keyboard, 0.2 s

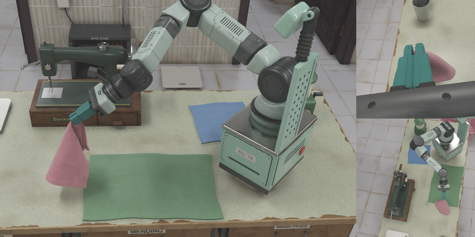R -262 856 1080, -80 56 -24, -29 0 96, 3. Camera 1951, 3 61 79, 100 -5 0

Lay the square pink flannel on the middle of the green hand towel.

> d26 r2 s9 q8 x3
